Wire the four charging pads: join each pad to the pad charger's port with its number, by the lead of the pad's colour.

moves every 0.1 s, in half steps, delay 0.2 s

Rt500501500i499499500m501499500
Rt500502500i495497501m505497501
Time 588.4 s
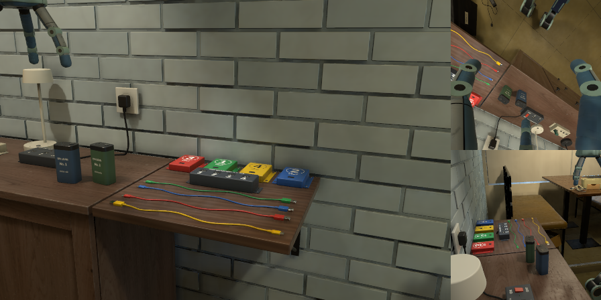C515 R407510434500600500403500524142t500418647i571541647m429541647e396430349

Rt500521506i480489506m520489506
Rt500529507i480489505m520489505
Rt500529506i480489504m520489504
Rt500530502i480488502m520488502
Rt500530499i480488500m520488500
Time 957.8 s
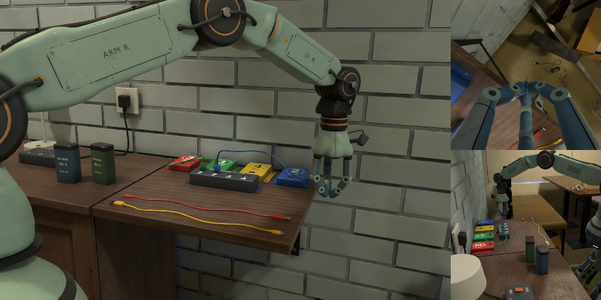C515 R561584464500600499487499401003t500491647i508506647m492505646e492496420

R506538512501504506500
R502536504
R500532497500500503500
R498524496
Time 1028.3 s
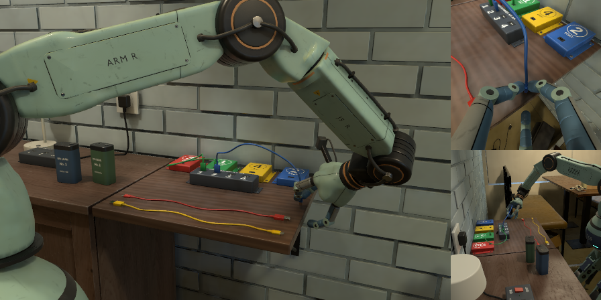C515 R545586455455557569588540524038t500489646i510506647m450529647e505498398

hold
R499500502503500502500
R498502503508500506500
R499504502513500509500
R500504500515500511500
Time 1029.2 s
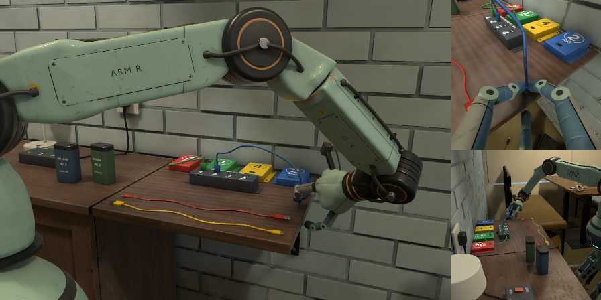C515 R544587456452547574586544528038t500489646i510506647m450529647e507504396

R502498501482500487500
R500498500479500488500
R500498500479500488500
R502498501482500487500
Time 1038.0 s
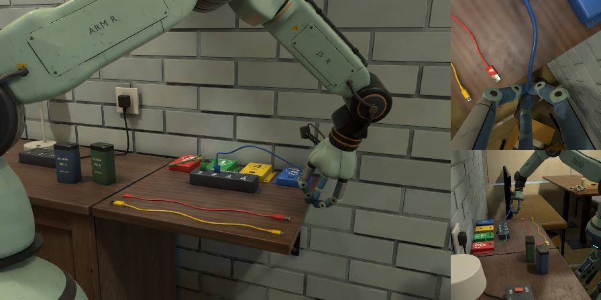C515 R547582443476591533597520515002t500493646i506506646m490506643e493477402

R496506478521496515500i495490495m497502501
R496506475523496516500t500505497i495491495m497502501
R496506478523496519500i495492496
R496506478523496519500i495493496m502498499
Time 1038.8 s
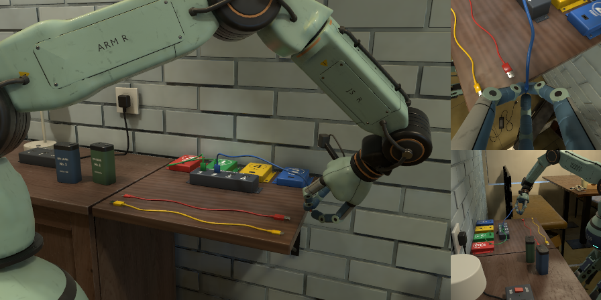C515 R545583435453568556588537529004t500493646i507505646m488507643e505491390

R502506480523502519500i491488492m500499500
R504508481523504519500t501509495i492489493m499501500
R507508480522504518500t501508496i493490494m498502501
R510506483518502516500m497502502
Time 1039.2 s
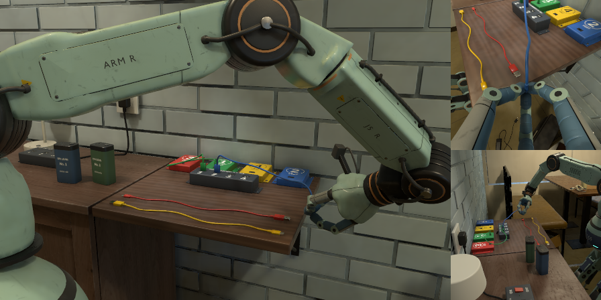C515 R545584431445550567583543535002t500493646i507505646m490505642e510502384

R510504483515502513500t501508496i493489494
R508502486510502507500m499500501
R507502490505500504500
R505502494503500502500
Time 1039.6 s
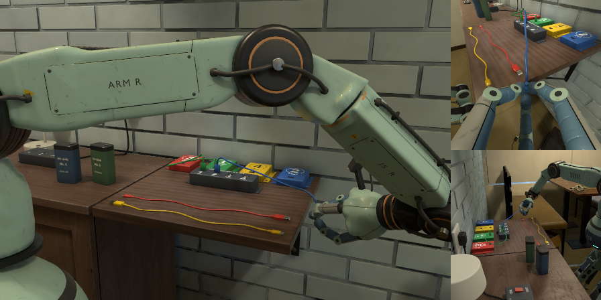C515 R547585427442536573579547539004t500492646i507505646m488507644e513512380

Rt501508496i493491494
Rt501508496m499500500
Rt501507496i493492495
Rt501507496
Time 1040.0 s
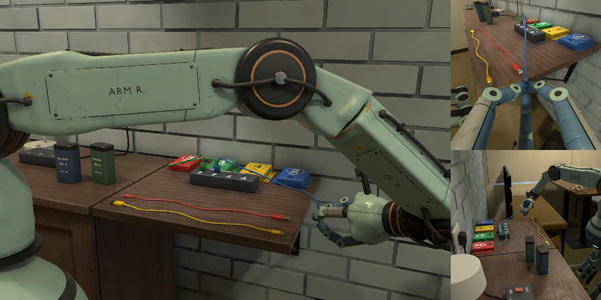C515 R548585426442534574578547540005t500492647i508504646m488507644e513514379

Rt501507496
Rt501507496
hold
Rt501510495i490490493m504498499
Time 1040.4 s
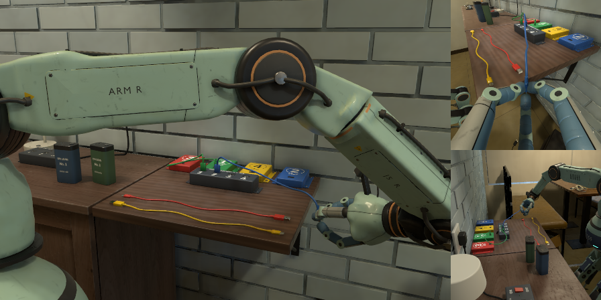C515 R548585426442534574578547540006t500492646i508505646m487507644e513514379

Rt501512494i488488491m506497497
Rt501512494m506497497
Rt501511494i489488491
Rt501510495i490489492m503498499
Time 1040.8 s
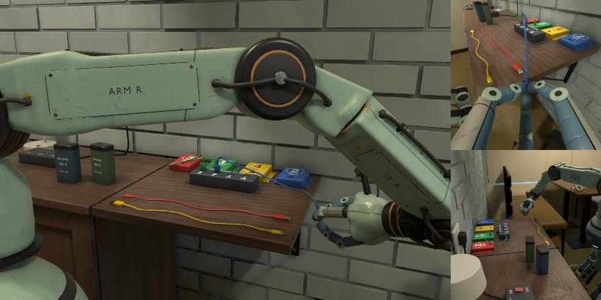C515 R548585426442534574578547540005t500493646i508505646m488507644e513514379

Rt501509495m502499499
Rt501509495i491490493
Rt501509495m502499499
Rt501509495
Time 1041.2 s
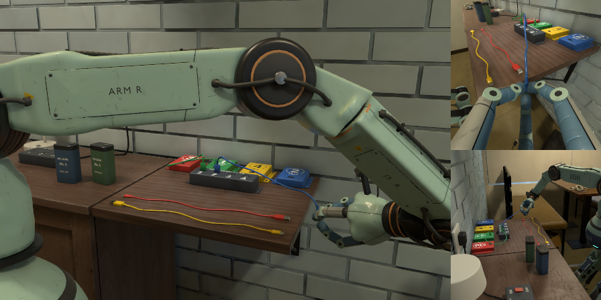C515 R548585426442534574578547540005t500492646i508505646m488507644e513514379

Rt501509495
Rt501509495
Rt501509495
hold
hold
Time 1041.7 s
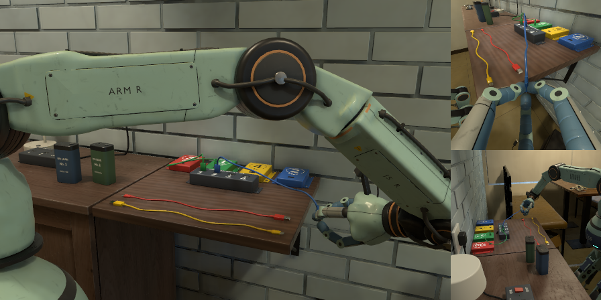C515 R548585426442534574578547540005t500492646i508505646m488507644e513514379

hold
hold
hold
hold
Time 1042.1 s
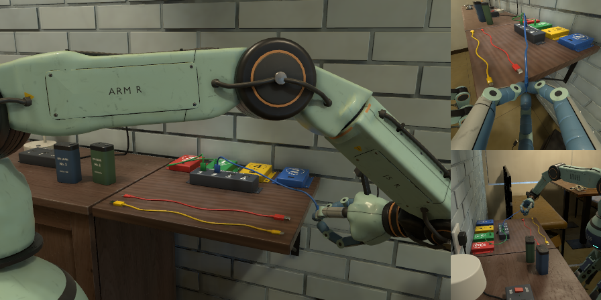C515 R548585426442534574578547540005t500492646i508505646m488507644e513514379

hold
hold
hold
hold
hold
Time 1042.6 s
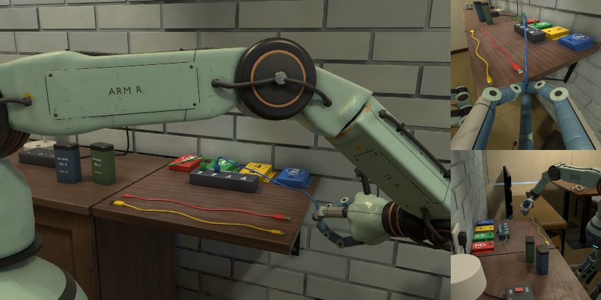C515 R548585426442534574578547540005t500492646i508505646m488507644e513514379

hold
hold
hold
hold
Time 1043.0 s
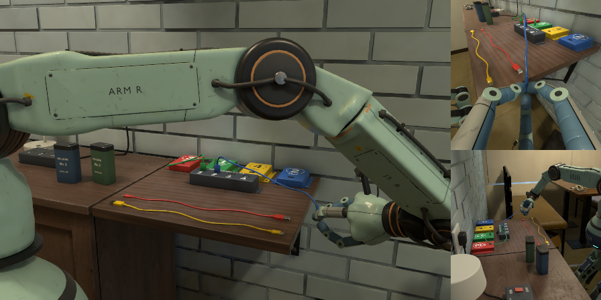C515 R548585426442534574578547540005t500492646i508505646m488507644e513514379

hold
hold
hold
hold
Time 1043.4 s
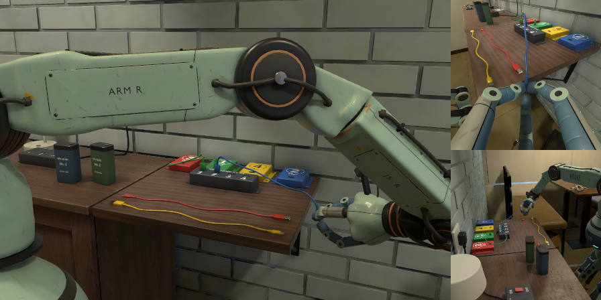C515 R548585426442534574578547540005t500492646i508505646m488507644e513514379

hold
Rt501509495i490489492
Rt501509495
Rt501509495
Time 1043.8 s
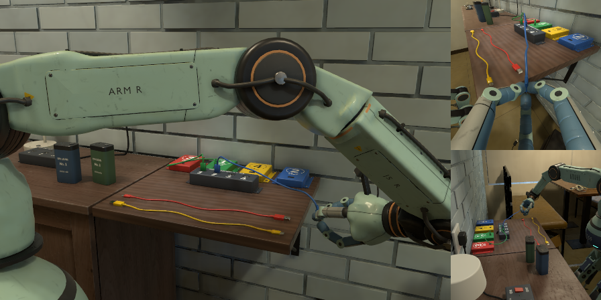C515 R548585426442534574578547540005t500492646i508505646m488507644e513514379

Rt501510495
Rt501510495
Rt501510495i490488492
Rt501510495
Rt501510495i490489492
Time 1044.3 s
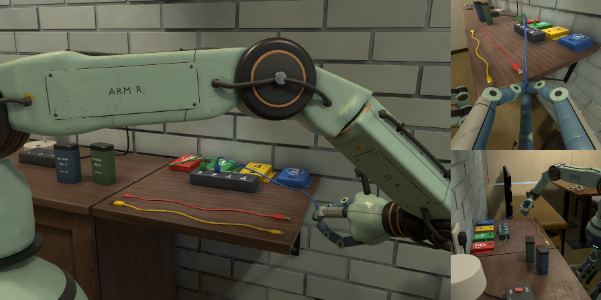C515 R548585426442534574578547540005t500492646i507505646m488507644e513514379

Rt501509495i491489493
Rt501509495m501500500
hold
hold
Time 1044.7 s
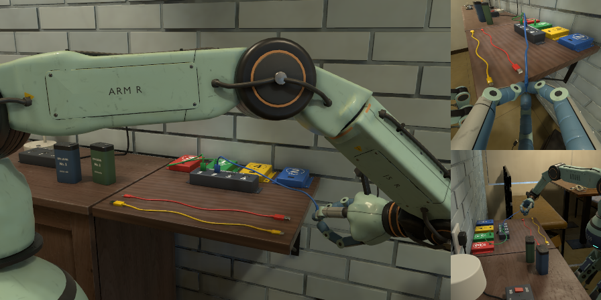C515 R548585426442534574578547540005t500492646i508505646m488507644e513514379

hold
Rt501509495
Rt501509495i492490493
R501500498t501508495
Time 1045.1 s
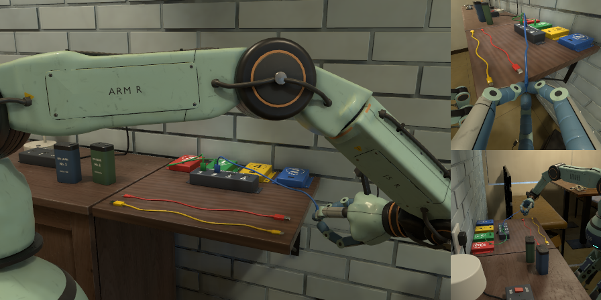C515 R548585426442534574578547540005t500492646i508505646m487508644e513514379

R504500495t501509495
R506500495t501509495i490489493m502499499
R506500495t501511494i488487491m504498498
R505500494t501512494m504497498
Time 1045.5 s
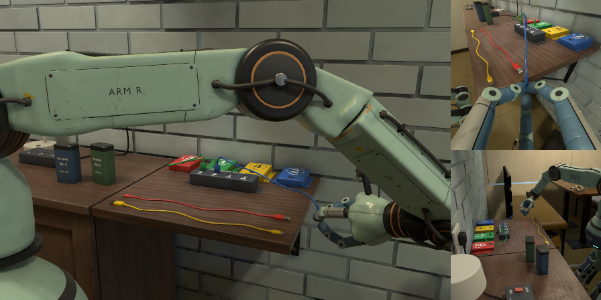C515 R548585425442534574578547540005t500492646i508505646m488508644e513515379

R503500492t501511494
Rt501511494i489488491
Rt501511494m503498498
Rt501510495
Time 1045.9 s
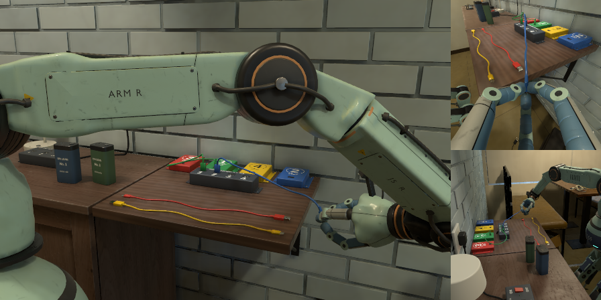C515 R549585424442534574578547540004t500492646i508505646m488507644e513515378

Rt501510495i489488492
Rt501511495
Rt501511494i489488491m502499499
Rt502511494
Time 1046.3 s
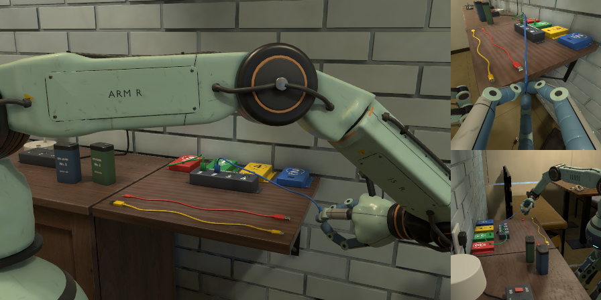C515 R549585424442534574578547540004t500492646i508505646m488507643e513515378

Rt502511494i489488491
Rt501510495i490488492m501499500
Rt501509495i491489493m501500500
Rt501509495
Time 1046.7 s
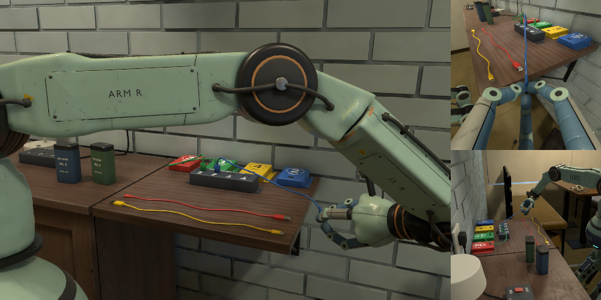C515 R549585424442534574578547540004t500493646i508505646m488507644e513515378

Rt501508496i492490494m501500500
Rt501508496m500499500
Rt501508496
Rt501507496i492491494m499500500
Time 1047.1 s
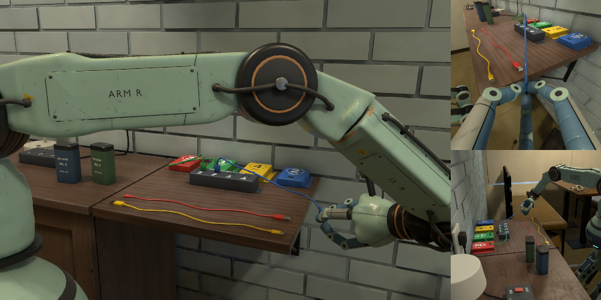C515 R549585424442534574578547540005t500492647i508505647m488508644e513515378

Rt501507496
Rt501507496i493491495
Rt501508496i491491494m504498498
Rt501510495i488490492m505497497
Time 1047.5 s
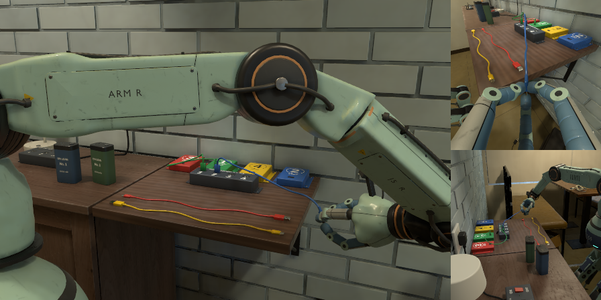C515 R549585424442534574578547540006t500492646i508505647m487507644e513515378

R502500501t501510494i489489491m504498498
R505502504495498496500t501510495i490489492m502499499
R510502507491496491500t501509495
R518504513485494487500t501511494i488488491m504498498
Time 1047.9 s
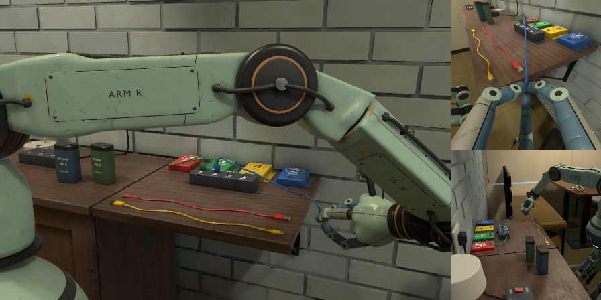C515 R549585424442535573579547540004t500492646i508505646m488507643e513515378

R523506516480492483500t501511494
R520506517478492479500t501511494m504497498
R519508518478492479500t501511494
R516508519478492479500
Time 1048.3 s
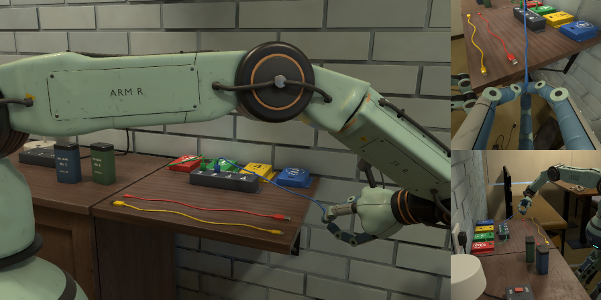C515 R554587427443552564582543538004t500492646i508505646m489507643e513514382

R514510518478492479500t501511494m504498498
R513510517476494478500t501510495i489488492
R513510519478494476500t501510495m503498499
R510510520478492476500
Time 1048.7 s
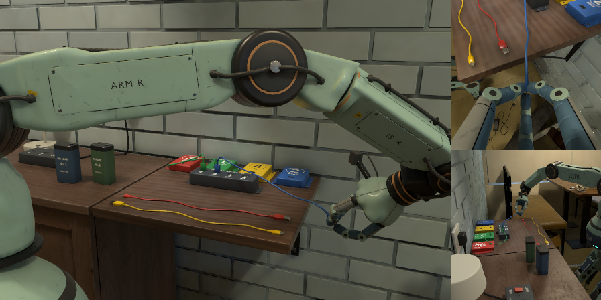C515 R557589431449570550586536537004t500492646i508505646m489506643e511509388

R510512517478494476500
R509512514479494478500t501510495i490489492m502499499
R507512515481494479500t501509495i491490493m501500499
R506510512486496482500t501508496
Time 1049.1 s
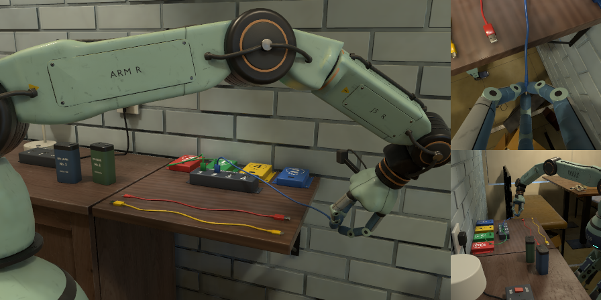C515 R560592434461585535589527536004t500492646i508505646m488506644e507503395

R503508510491498489500t501508496i492490494m500500499
R502504504495498494500t501508496m501499500
Rt501509495i491490493m502499499
R500500500t501511494i489489491m503498498
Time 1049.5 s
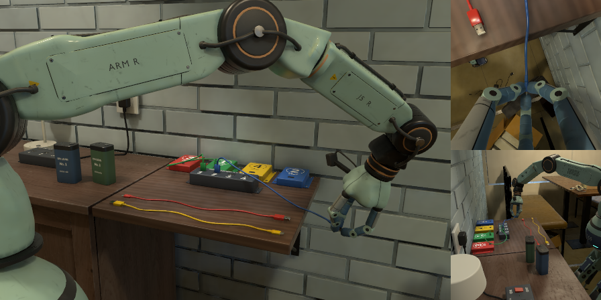C515 R561594436468591528591521537005t500492646i508505647m488507643e505500399

Rt501510495i490489493m503498499
Rt501507496i492492494m502499499
Rt500503499i497497498m501500500
Rt500499500i501500500m499501500
